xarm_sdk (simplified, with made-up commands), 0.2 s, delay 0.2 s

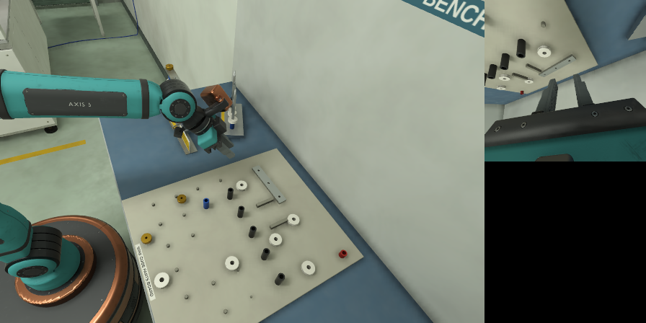R 663 -260 138, 52 -34 -78, 56 83 1, 30. Base. Camera 304 -654 701, 48 45 -75, 76 -64 10
arm.set_servo_cartesian([662.7, -259.6, 137.9, 179.3, 38.6, 145.5])
arm.set_gripper_position(232)
base.move(0.0, 0.0, 0.0)

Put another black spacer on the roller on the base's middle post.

arm.set_servo_cartesian([618.4, -327.5, 95.9, 180.2, 38.9, 142.6])
base.move(-0.1, -0.2, 0.0)
